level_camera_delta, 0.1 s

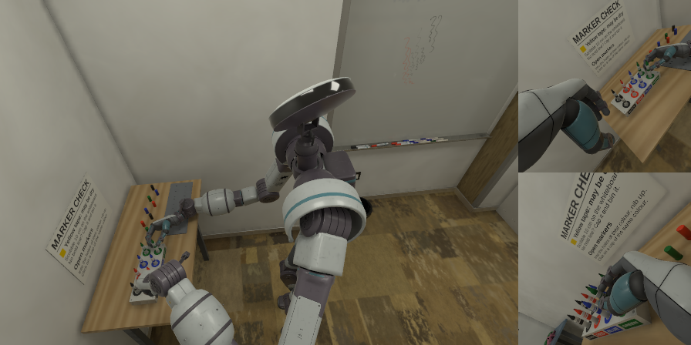R -559 1158 745, 1 2 -100, -100 2 -1, 10, tips 21 47 153, 34 77 154, 9 78 154. L -417 1012 439, 0 100 0, 96 0 -28, 40, tips 21 -28 153, 34 -88 154, 9 -88 154. Base. Camera 2056, -3 69 72, 100 5 0

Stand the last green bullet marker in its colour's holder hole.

R500510500508500500490t501509497i500496499m499495498 L500500500500500500501t500500500i500501500m500501500 B500500500
